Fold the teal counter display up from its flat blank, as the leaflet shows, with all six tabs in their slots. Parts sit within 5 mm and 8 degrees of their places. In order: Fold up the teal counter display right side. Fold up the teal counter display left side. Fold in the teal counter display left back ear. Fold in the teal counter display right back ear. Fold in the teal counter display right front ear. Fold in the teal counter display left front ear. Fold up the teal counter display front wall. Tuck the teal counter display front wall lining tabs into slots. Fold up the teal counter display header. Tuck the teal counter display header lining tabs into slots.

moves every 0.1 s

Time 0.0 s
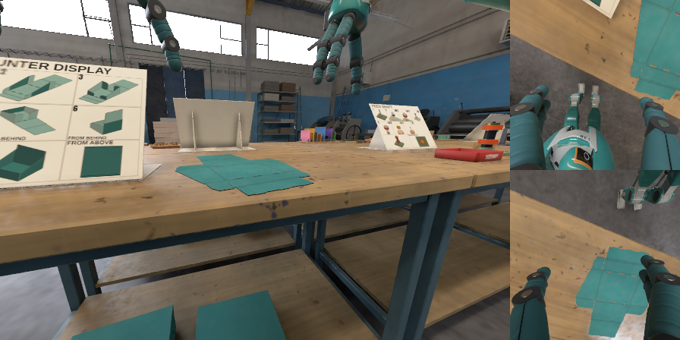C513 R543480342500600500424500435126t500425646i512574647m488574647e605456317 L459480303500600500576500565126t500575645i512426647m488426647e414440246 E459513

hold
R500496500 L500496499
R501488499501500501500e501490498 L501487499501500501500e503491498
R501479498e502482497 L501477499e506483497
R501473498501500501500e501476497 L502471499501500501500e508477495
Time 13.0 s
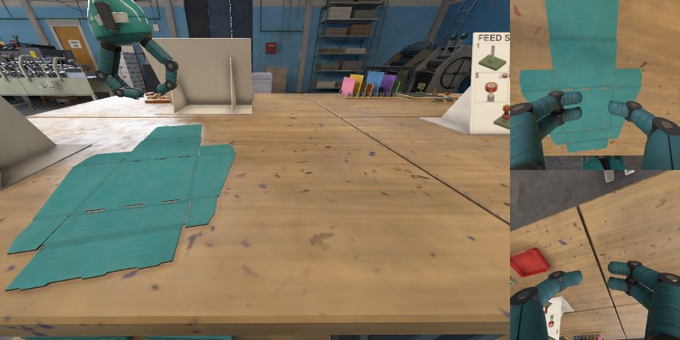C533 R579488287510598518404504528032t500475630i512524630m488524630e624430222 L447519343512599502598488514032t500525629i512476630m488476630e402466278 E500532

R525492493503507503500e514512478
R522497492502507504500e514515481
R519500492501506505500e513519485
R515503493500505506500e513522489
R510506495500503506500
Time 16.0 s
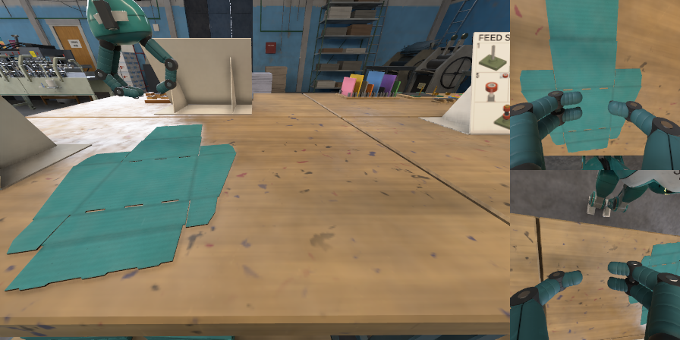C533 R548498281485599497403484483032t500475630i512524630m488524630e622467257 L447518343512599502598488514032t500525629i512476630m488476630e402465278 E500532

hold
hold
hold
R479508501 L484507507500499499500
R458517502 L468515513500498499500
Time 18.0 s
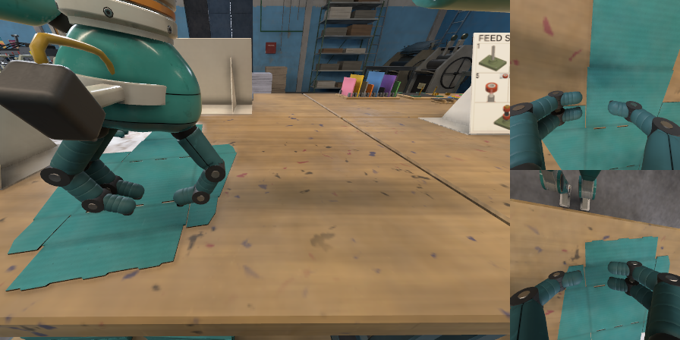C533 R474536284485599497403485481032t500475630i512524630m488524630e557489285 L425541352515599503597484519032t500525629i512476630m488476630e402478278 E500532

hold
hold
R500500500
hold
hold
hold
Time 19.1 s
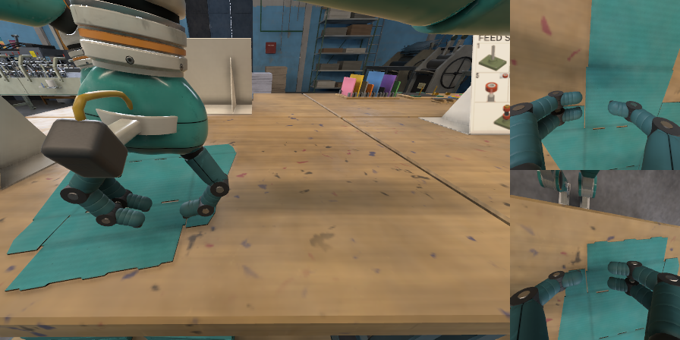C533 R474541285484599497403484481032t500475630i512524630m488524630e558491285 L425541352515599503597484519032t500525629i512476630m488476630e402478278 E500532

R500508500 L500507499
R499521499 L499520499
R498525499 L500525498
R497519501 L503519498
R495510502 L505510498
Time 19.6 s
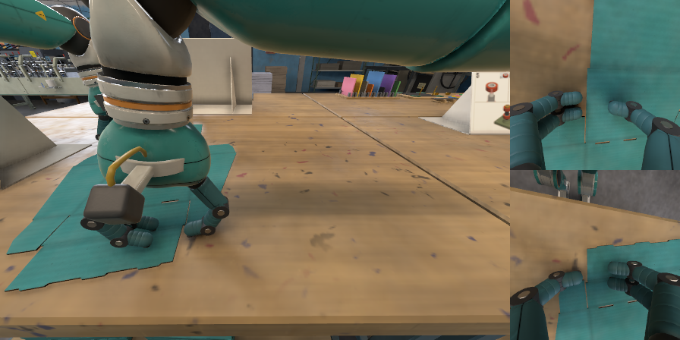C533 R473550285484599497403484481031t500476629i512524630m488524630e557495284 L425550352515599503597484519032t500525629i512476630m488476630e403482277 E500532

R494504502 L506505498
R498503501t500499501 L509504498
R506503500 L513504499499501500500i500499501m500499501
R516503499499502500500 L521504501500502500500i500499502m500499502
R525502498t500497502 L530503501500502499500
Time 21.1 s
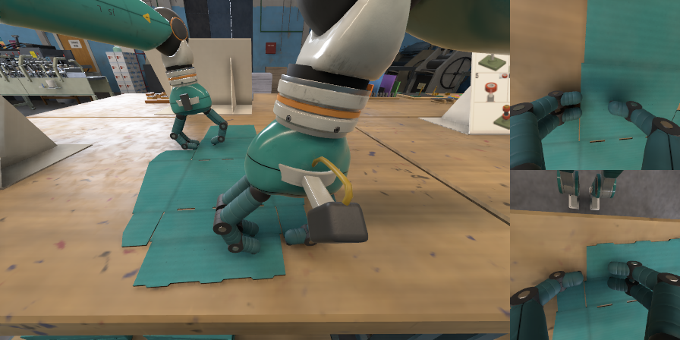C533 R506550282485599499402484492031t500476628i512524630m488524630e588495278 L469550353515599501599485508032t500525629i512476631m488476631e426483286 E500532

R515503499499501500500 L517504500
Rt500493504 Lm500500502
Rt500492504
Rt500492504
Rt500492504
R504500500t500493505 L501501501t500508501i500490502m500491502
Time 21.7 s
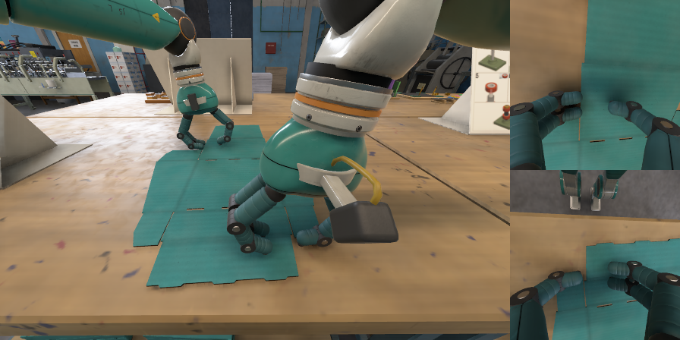C533 R508550282485599499401485492032t500475629i512524630m488524630e592494277 L472550353515599501599485508032t500525629i512476631m488476631e429483286 E500532

R506494498t500493505 L498495502t500511507i500478513m500479513
R507484505 L498481497499494500500t500515513i500477515m500478515
R507471519500500500500t500499500 L501465486498483501500t500512512i500480513m500480513
R509472530500501499500t500505497 L504464478498473502500m500492505
R514484538500501498500t500506496 L503477475498468502500i500502501m500502501
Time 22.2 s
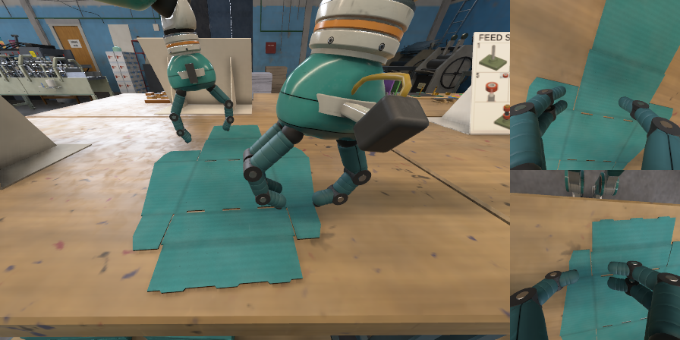C533 R512540289485599499401485493037t500470632i512524630m488524630e594487278 L472537348513599503594487531075t500543643i512450647m488451647e421475285 E500532

R518496542500501498500 L503494474496466502500i500506499m500506499
R519499544500501498500 L503499475496464502500
R520500544500501498500 L502500475496463502500t500501500i500503499
R520501544501501497500 L501500474496464502500i500502499m500501499
R519504541 L502501474496464503500
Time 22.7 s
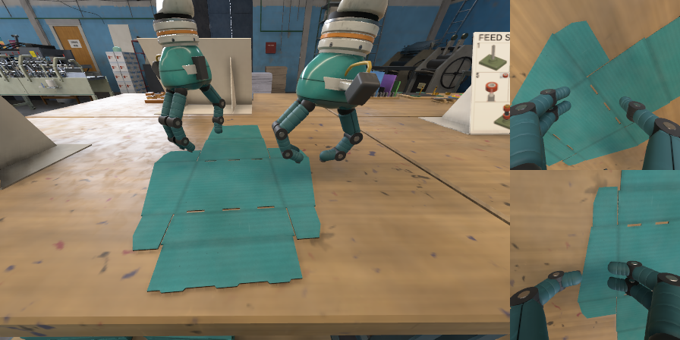C533 R524538315490599499401490495032t500475630i512524630m488524630e595484278 L473535332506600504549494587070t500544644i512457645m488457645e413472283 E500532

R516509535500501498500 L502501475496464503500
R512510525 L503501475496464503500
R505506511 L502501475497464502500
L501501480497472502500
L500501490498487501500
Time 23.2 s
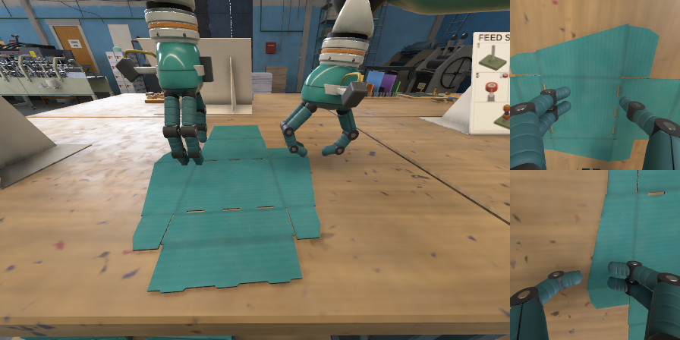C533 R528541324491600499400491496032t500475630i512524630m488524630e593484279 L474535320500600500493500600070t500544644i512457645m488457645e410471282 E500532

L501501498
hold
hold
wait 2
R499501500
hold
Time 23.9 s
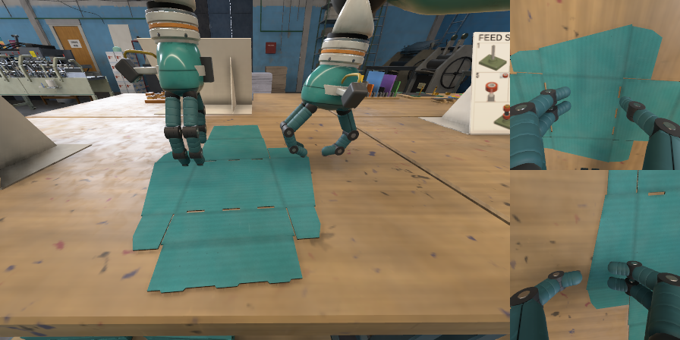C533 R528541323491600499400491496032t500475630i512524630m488524630e593484279 L474535320500600500492500600070t500544644i512457645m488457645e410471282 E500532

hold
hold
L497518499
L495534499
L496530499
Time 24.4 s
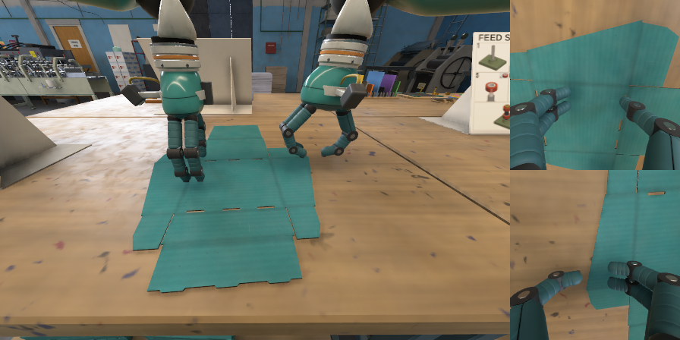C533 R527542323491600499400491496032t500475630i512524630m488524630e592484279 L473544319500600499492500600070t500544644i512457645m488457645e410475282 E500532

R499502500 L499515500
R497514499 L499510500
R494527498 L500509499
R494524500 L499509499
R496515502e497504501 Lm500500501
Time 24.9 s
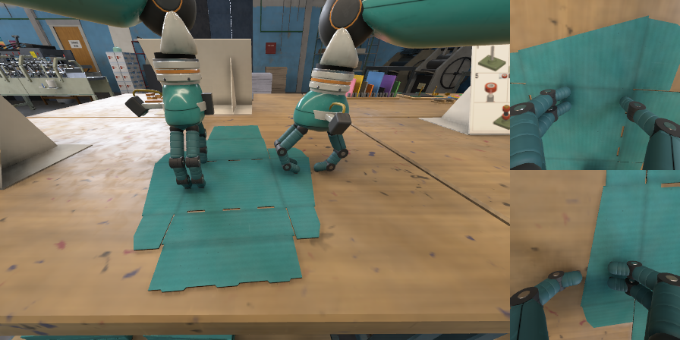C533 R525551323491600499400491496032t500475629i512524630m488524630e590489279 L473546320500600500492500600070t500545644i512458644m488457644e410477282 E500532

R495506502 Li500499501
R492504501 Lt500499501
R491503502500500500500 Li500499502m500499502
R492503502502500501500t500500502
R494502501509500504500t500501501i500499500m500499500
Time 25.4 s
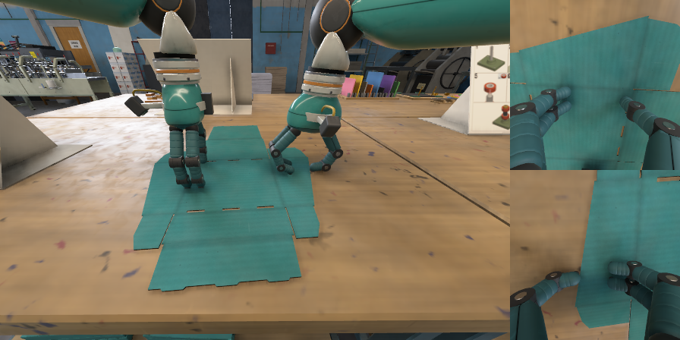C532 R523551324492600502400492496035t500472629i512524630m488524630e588489280 L473546320500600499492501600070t500545644i512458645m488458645e410477282 E500532

R496500500516500507500t500505499i500496499m500496499
R497499500521500509500t500509498i500494498m500494498 Li500498501
R496498500522503509500
R495497502518514506500t500507499 Lt500498500i500498501
R494498503514527503500t500505500i500500501m500501501 Lm500498501
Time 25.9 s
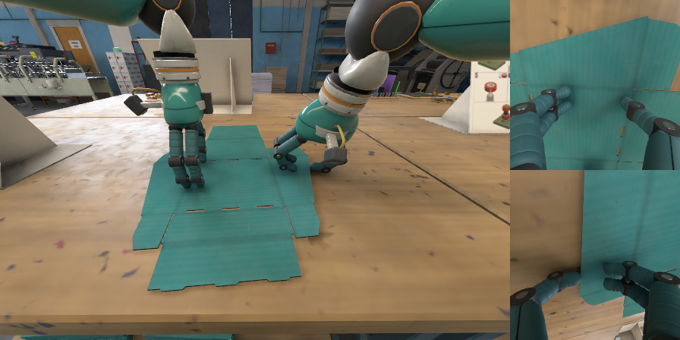C533 R523549325487591538402483507027t500474629i512518628m488518628e600492274 L473546320500600499492501600070t500544644i512458645m488457645e409477282 E500532

R494498505508534502500t500503499i500502501m500502501
R495498505503535503500t500501500i500505502m500506502 L500510499i500498501
R497497504501527506500t500502500 Li500498501
R497495503501516510500
R498493501500503515500t500505499
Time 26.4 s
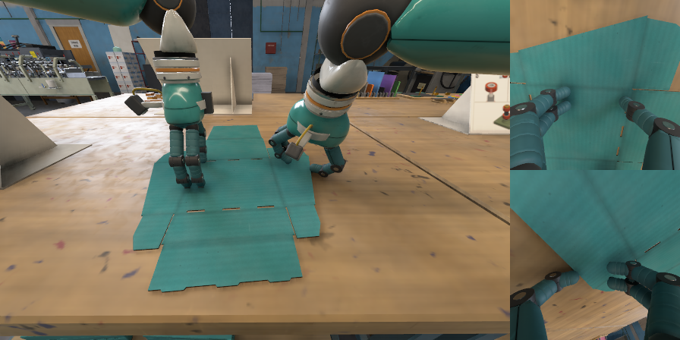C533 R523548327497589546418472549036t500470631i512523630m488524630e594497275 L473546320500600499492501600070t500544644i512457645m488457645e410477282 E500532

R498490499498491519500t500506498
R497489498495481522500t500507498
R496489498492475522500t500508497i500501500 Lt500499501
R495488499490470520500
R494487500490467516500t500508498
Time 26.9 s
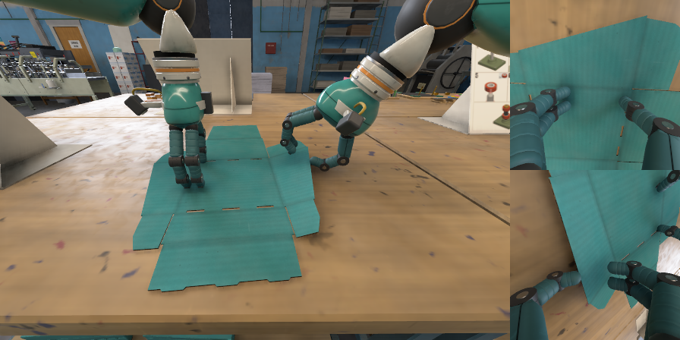C533 R522543325455586525417449524033t500473629i512524630m488524630e608496266 L473546320500600499492501600069t500544645i512457645m488457645e410477282 E500532

R492488499492467510500
R490489498495469504500t500506499
R487488498497480498500 Lt500500499
R483487498499492494500
R482488499500498494500t500502501
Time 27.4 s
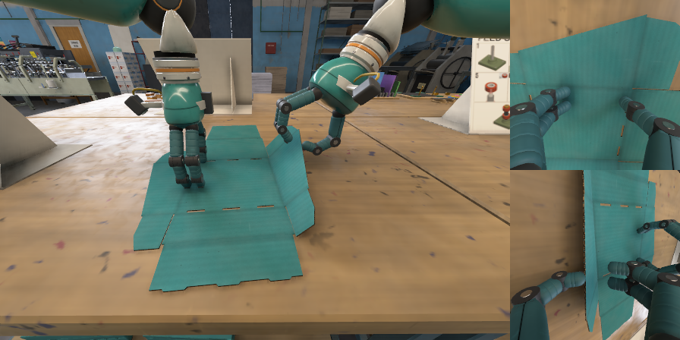C533 R517536323449586496415448494028t500479627i512524630m488524630e601493272 L473546320500600499492501600070t500544644i512457645m488457645e410477282 E500532

R481490499t500500502
R481491499500500501500t500498502
R480494499500500503500t500498502 Lt500500501
R479499499t500498501
R477502499500500502500t500498501
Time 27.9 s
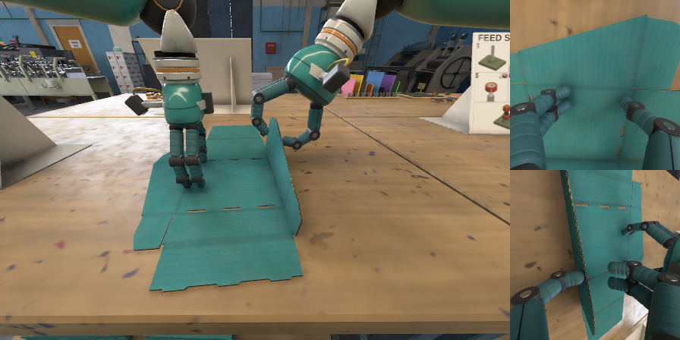C533 R506533322447585496415447494030t500477630i512524630m488524630e595492276 L473546320500600499492501600069t500544644i512457645m488457645e410477282 E500532

R479504499500500504500t500498500
R480506500500500506500 Lt500501500i500498500
R482507500499500508500
R484507499499500510500t500499500 Lm500498500
R487507499499500510500
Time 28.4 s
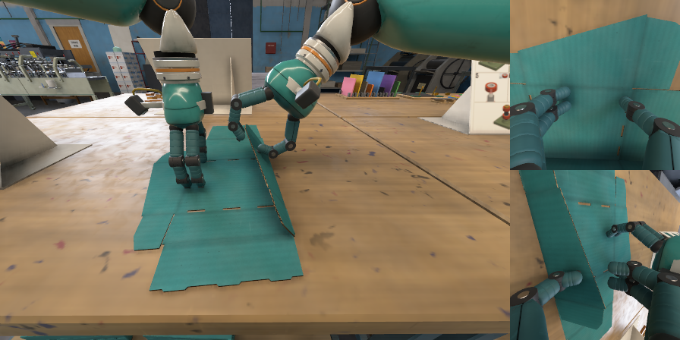C533 R496536321436577495423436494032t500475629i512524630m488524630e590498277 L473546320500600499492501600070t500544644i512457645m488457645e410477282 E500532

R489508500499500508500
R491508500 Li500498501
R492507500
R495505500t500500501
R497504500500500501500 Lm500499501
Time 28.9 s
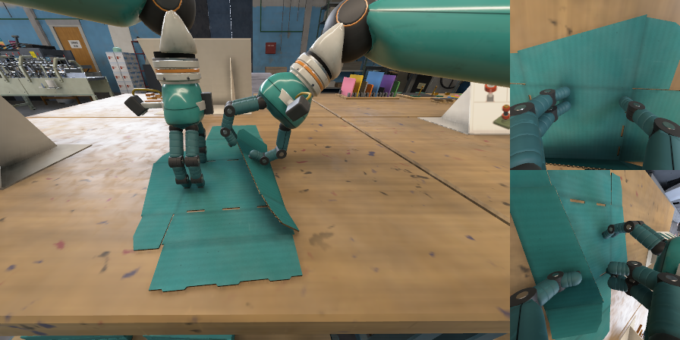C533 R493538321433574495427432495033t500474629i512524630m488524630e589502276 L473546320500600500492500600070t500544644i512457645m488457645e410477282 E500532

hold
R497503500
Rt500500502
Li500498502m500498502
Rt500500503 Lt500501501
hold
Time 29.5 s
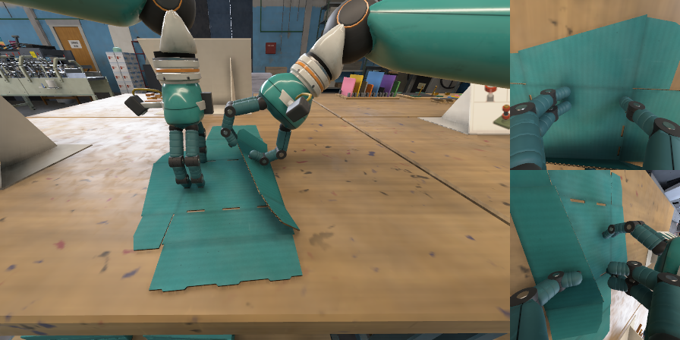C533 R493538321432573495427432495032t500475628i512524630m488524630e589502275 L473546320500600499492501600070t500544644i512457645m488457645e410477282 E500532

hold
L500510499
Lt500501500
hold
hold
Li500497500m500497500
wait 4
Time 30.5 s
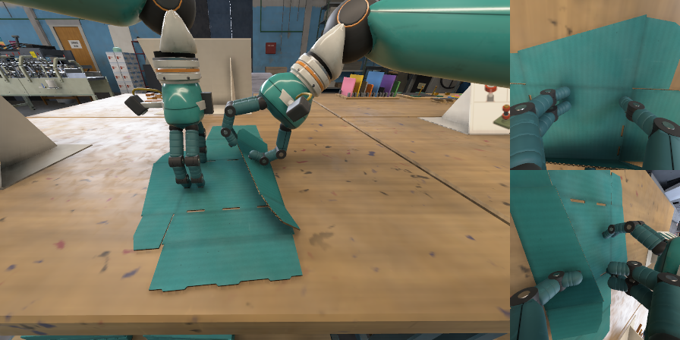C533 R493538321432573495427432495032t500475629i512524630m488524630e589502276 L473546320500600500492500600070t500544644i512457645m488457645e410477282 E500532

Rt500500503
hold
hold
Rt500499502
Lt500501500i500498501
hold
hold
Lm500498501
Rt500499501 Lt500501500
hold
hold
hold
hold
Lt500501500
Rt500500502
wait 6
Lt500500501
hold
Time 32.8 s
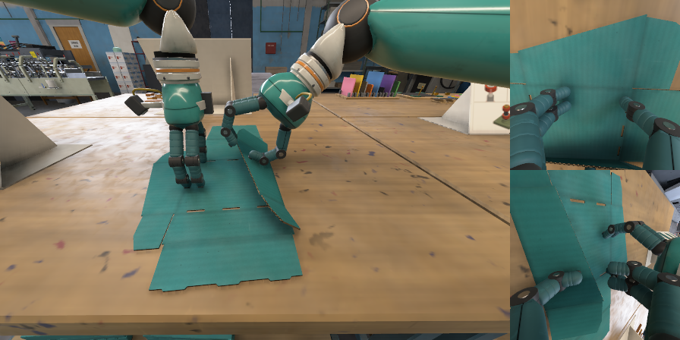C533 R493538321432573495427432495032t500475630i512524630m488524630e589502276 L473546320500600499492501600070t500544644i512457645m488457645e410477282 E500532

hold
Lm500497501
hold
Lt500500499
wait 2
Rt500500501
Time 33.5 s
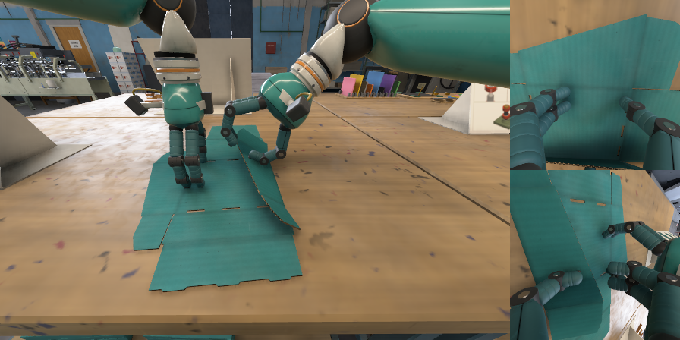C533 R493538321432573495427432495032t500475629i512524630m488524630e589502275 L473546320500600499493501600070t500544643i512457645m488457645e410477282 E500532

hold
Lt500500501
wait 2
R498502500500500500500
R504497501500500498500t500500502
R512493501500500494500e506485503
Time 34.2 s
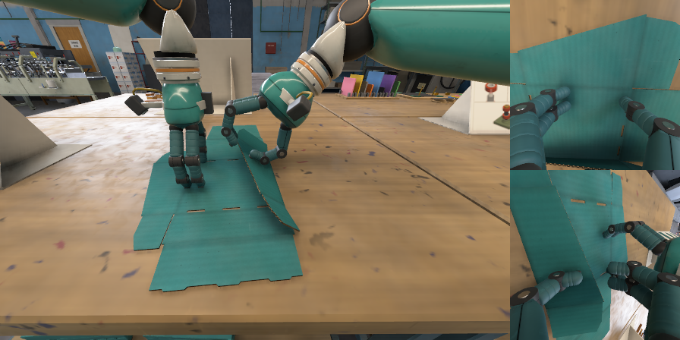C533 R494537321433574495426433495032t500475630i512524630m488524630e589501276 L473546320500600499493501600070t500544644i512457645m488457645e410477282 E500532

R517492501500500488500e505477506
R519494502501500484500
R519500502501500481500
R519503503502500478500t500500499
R516504503502500479500 Lm500498501
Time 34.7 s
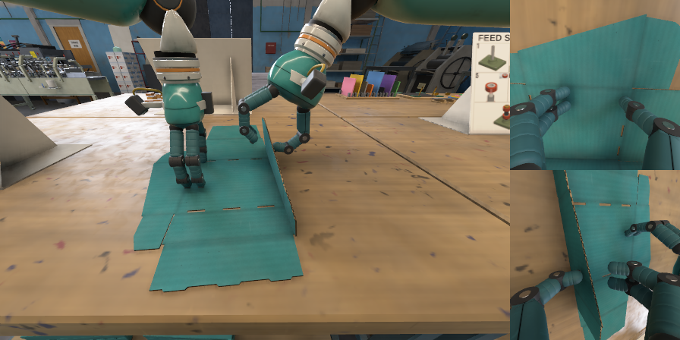C533 R505536322459591497409459494032t500475631i512524630m488524630e589489280 L473546320500600499493501600070t500543644i512457645m488457645e410477282 E500532

R512503502501500483500 Li500499501
R507502501500500491500t500500499
R503501501
hold
hold
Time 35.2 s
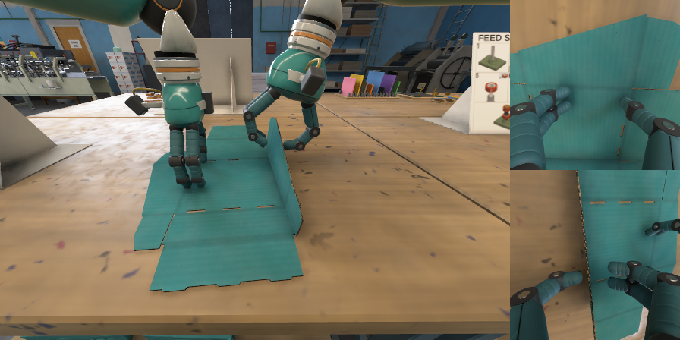C533 R508537322474597498404474493032t500475630i512524630m488524630e586485282 L473546320500600499493501600070t500544644i512457645m488457645e410477282 E500532

hold
hold
hold
R500501502
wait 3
R504480501501491498500t500491501i500508501m500509501 L500499499t500495494i500509489m500508489
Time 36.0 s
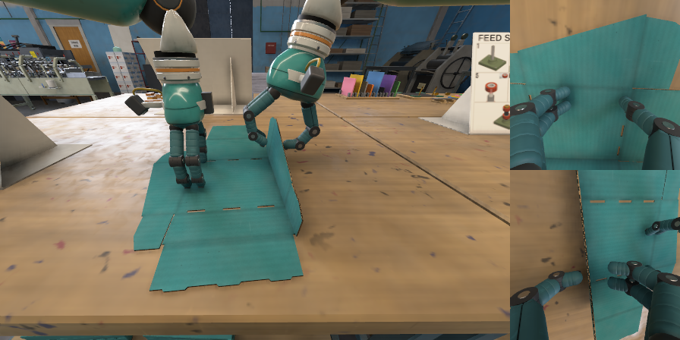C533 R508536323474596498404474493032t500475630i512524630m488524630e586485282 L473546320500600499493501600070t500544644i512457645m488457645e410477282 E500532

R508462501502482497500t500488506i500517512m500517512 L498489499501502500500t500490489i500512486m500512486
R504467502504476497500t500484513i500516514m500516514 L491480500502511500500t500489486i500511487m500511487
R497486501504472497500t500488513 L484480498502521499500t500491491i500510494m500510494
R493496502503470496500i500504505m500504505 L478484498502527499500t500495495i500503498m500503498
R493497503504469496500t500498503 L475487499502531499500t500497498i500505499m500505499
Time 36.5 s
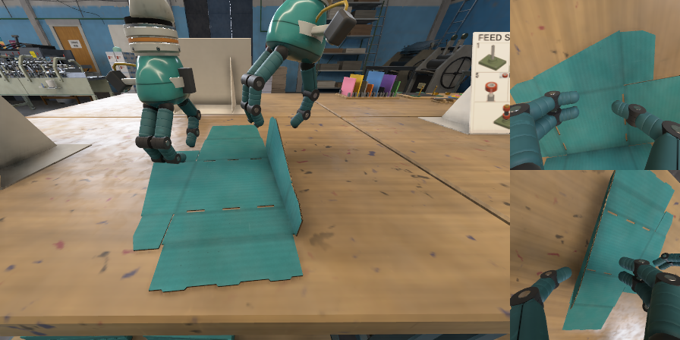C533 R509523323481598494416481449068t500457644i512542644m488542645e581477284 L467537319501600502520497598040t500530630i512473631m488472631e403472279 E500532

R493498503504469496500t500499501e483491505 L476493499502533499500t500496500
R493498502504470496500t500501499e483490504 L479500499502533499500t500503504i500503499m500503499
R492500503504470496500t500500499 L479504499502532499500t500497500i500502500m500502500
R492503505505469496500 L479505500502531499500t500497499
R491506506505469496500t500499500 L482513500501528499500
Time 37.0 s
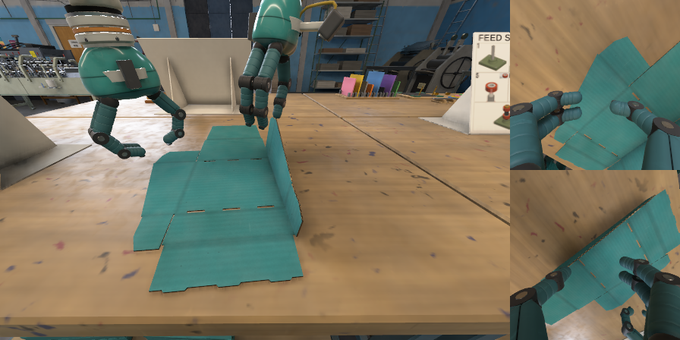C533 R506522325491599494452491413069t500457644i512543646m488543646e571473286 L455536319505600505569493572035t500528631i512476630m488475630e392471271 E500532

R491506507504469496500 L487519500501522499500
R491507507504469496500 L492514500501512500500
R492507506504471497500
R495504503503483498500 L500501499
hold
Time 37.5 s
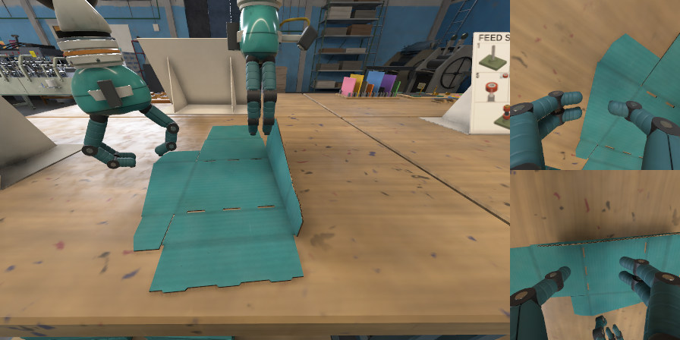C533 R501525328500600500507500400070t500456644i512543646m488543646e564472287 L451541319507600505585491551032t500525629i512476631m488476631e389473269 E500532

R499502500500499500500
R500502500
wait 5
L500501500
hold
R500500499
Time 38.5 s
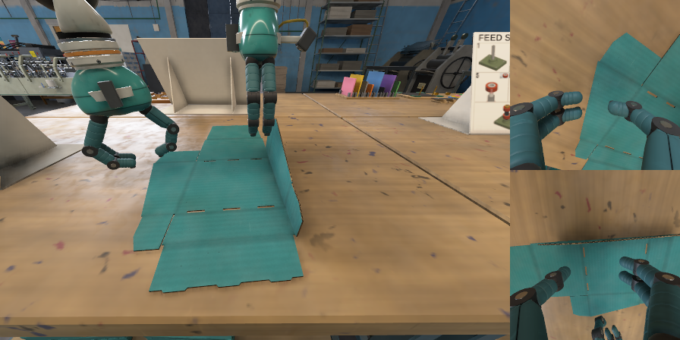C533 R501526328500600500507500400070t500456644i512543646m488543646e563473287 L451541319507600505585491552032t500525629i512476631m488476631e389473269 E500532

hold
R500511500
R500529501
R500541501500499500500e499519500
R500543502e498519499 Le500497501
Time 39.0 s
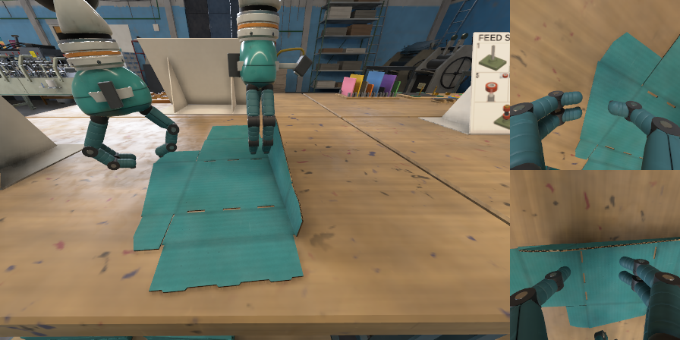C533 R501536328500600500508500400070t500456644i512543646m488543646e563478287 L451542319507600505585492552032t500525629i512476631m488476631e389473269 E500532

R500535501
R500522500
R499512500 L501508500
R500509500 L501522500499499499500
R500511500 L501528500
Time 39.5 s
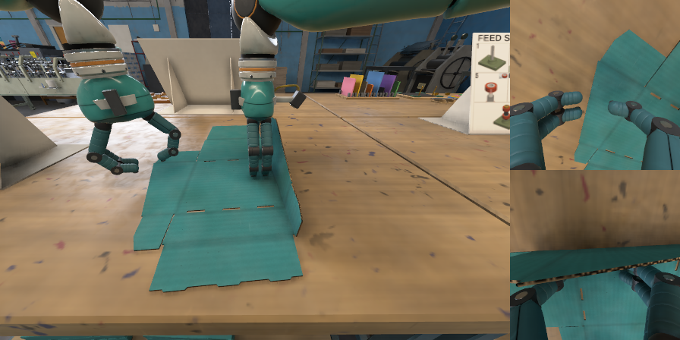C533 R501546329500600500508500400070t500456644i512543645m488543645e562483287 L451546319508600504585491552032t500525629i512476631m488476631e390475270 E500532

L501521501500499500500
L503510502
L506505503
L508505504
L508504504i500499502
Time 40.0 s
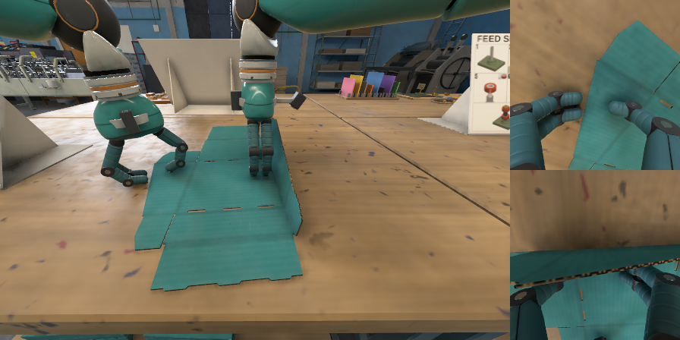C532 R501547329500600500508499400070t500456644i512543645m488543645e562483287 L452551320507600504584492553032t500525629i512476629m488476629e392478272 E500532

L506503503498500496500m500500502
L503501503494500490500
L501500503491500486500
Ri500501501 L501499503491500485500i500500503m500502501
Rm500501501 L502498502493507487500m500503500
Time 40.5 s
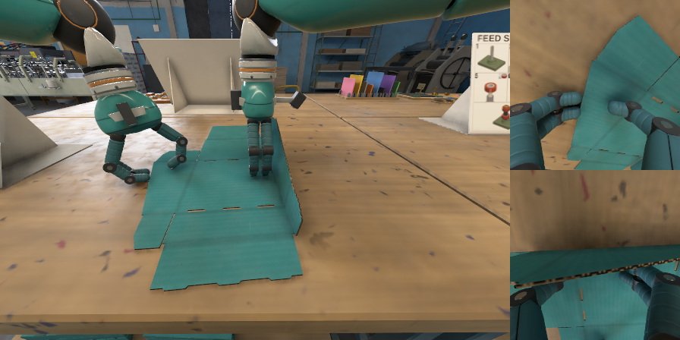C532 R501546329500600500508499400070t500456644i512543645m488543645e562483287 L454550320520598494583486554033t500525629i512476629m488474632e391480271 E500532

L504499500497518492500
Ri500501502 L505500499500524495500i500500503m500503499
L504501499500524496500m500503499
Rm500501502 L503500500502518495500
L502498501506509492500m500500499
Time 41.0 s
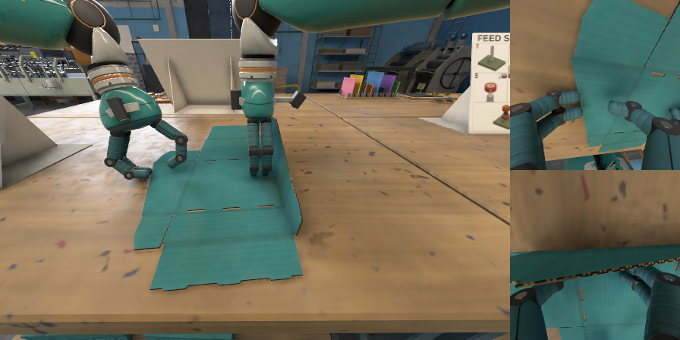C532 R501546329500600499508499400070t500456644i512543645m488543645e562483287 L455548319527595481595478523033t500525629i512473632m488477631e393482272 E500532

R499510500501500500500 L501495501510503489500i500503501
L501493501514500487500i500505500
L501491501515498485500i500506499m500499500
L502489500515498484500i500508497
Rm500500501 L504486500512500486500i500509496
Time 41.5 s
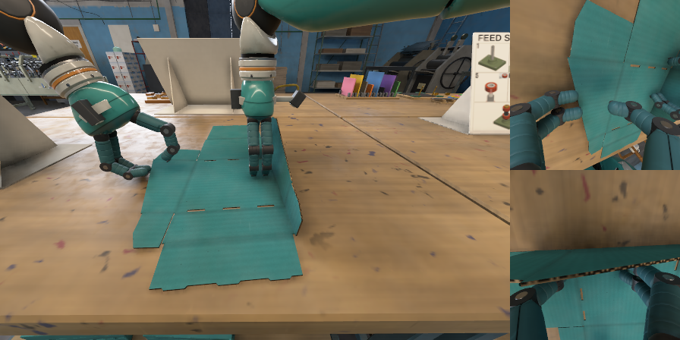C533 R501546329500600499509499400070t500456644i512543646m488543646e562483287 L455545319545589501588455517034t500525629i512471634m488476630e380483260 E500532

L507482501506505489500i500510496
L511481502502507495500i500510496
L515483502500504502500i500510497
L518486502500502505500i500509498
L519489502499501504500e511490514
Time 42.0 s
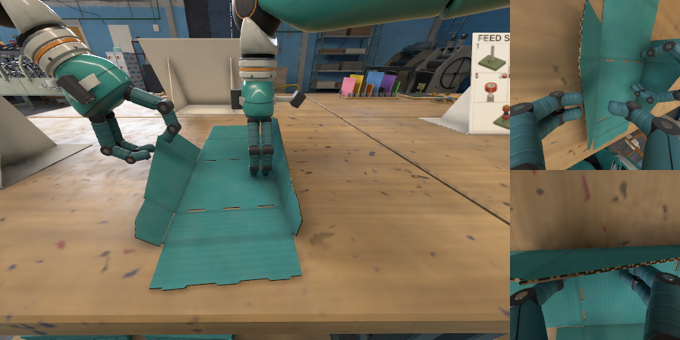C533 R501546329500600499509499400070t500456644i512543646m488543646e562483287 L459535319551586505585448508030t500525629i512479628m488476630e380481260 E500532

Ri500500501 L520491502499501501500
Ri500500501m500501500 L521494503500501498500i500501501
Ri500499500m500501500 L522498503500500497500i500499502
Ri500499500m500501500 L523502504500500498500i500498502
Rm500500501 L523505503500500497500i500498502
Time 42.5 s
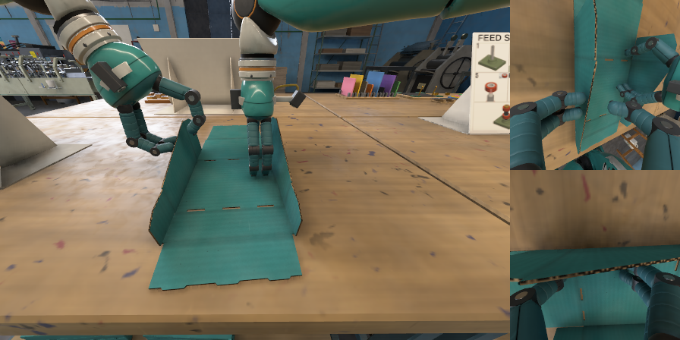C533 R501546329501600499509499400070t500456644i512543645m488543645e562483287 L470532319552585504585447508029t500525629i512481629m488476630e386480266 E500532

R500510499 L521506503501500495500i500497501
Rm500500501 L518507502501500493500
L516507502501500490500i500497501
L514508502501500490500
L512508502501500491500i500498501
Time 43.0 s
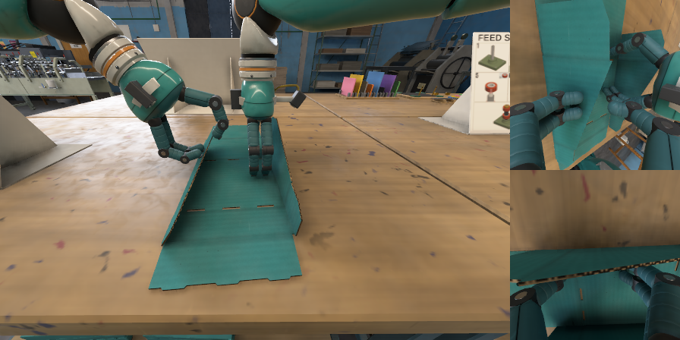C533 R501546329500600499509499400070t500456644i512543645m488543645e562483287 L480535320563578506577437507031t500525629i512477631m488476630e388487267 E500532

L510508502500500494500
L508508502i500499500
L506506502500500499500
hold
hold
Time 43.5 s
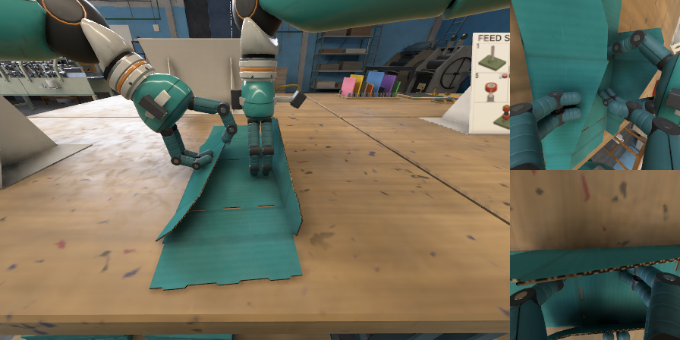C533 R501546329500600499509499400070t500456644i512543645m488543645e562483287 L484538321568573506573432507032t500525629i512476630m488476630e390491267 E500532

hold
Lm500500501
hold
Li500499502
Lm500500502
hold
